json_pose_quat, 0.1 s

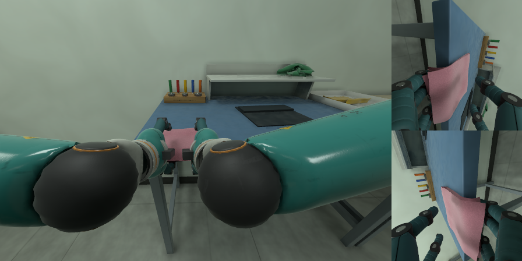R 493 -6 862, 89 14 -44, -44 -1 -90, 69, tips 0 -44 145, 12 43 147, -12 43 147. L 492 74 863, 90 -8 -43, 44 1 90, 70, tips 0 43 145, 12 -44 147, -12 -44 147. Base. Head 0 28. Camera 199 0 1063, 88 0 -48, 0 -100 0
{"right": {"position": [0.493, -0.006, 0.862], "rotation": [0.412, -0.628, 0.569, -0.336], "gripper": 0.069, "thumb": [0.000, -0.044, 0.145], "index": [0.012, 0.043, 0.147], "middle": [-0.012, 0.043, 0.147]}, "left": {"position": [0.492, 0.074, 0.863], "rotation": [0.402, 0.609, 0.588, 0.350], "gripper": 0.070, "thumb": [0.000, 0.043, 0.145], "index": [0.012, -0.044, 0.147], "middle": [-0.012, -0.044, 0.147]}, "base": [0.000, 0.000, 0.000], "head": [0.000, 0.497]}

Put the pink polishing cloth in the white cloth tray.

{"right": {"position": [0.492, -0.007, 0.868], "rotation": [0.416, -0.625, 0.566, -0.340], "index": [0.012, 0.043, 0.146], "middle": [-0.012, 0.043, 0.146]}, "left": {"position": [0.490, 0.074, 0.869], "rotation": [0.404, 0.607, 0.586, 0.352], "index": [0.012, -0.043, 0.147], "middle": [-0.012, -0.043, 0.147]}}
